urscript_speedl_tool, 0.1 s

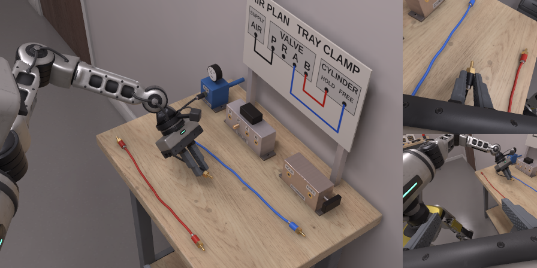R -138 745 435, -27 44 85, 95 -5 32, 110. L -2 1018 922, 53 74 -42, -62 0 -78, 14. Base. Camera 1079, 0 70 72, 100 0 0

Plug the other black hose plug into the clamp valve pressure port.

speedl(in_tool([0.000, 0.000, 0.000, 0.00, 0.00, 0.00]), a=5) # right
rq_move(0) # right
speedl(in_tool([-0.009, -0.168, -0.077, 0.91, -0.01, -1.00]), a=5) # left
rq_move(254) # left
set_base([0.000, 0.000, 0.00])
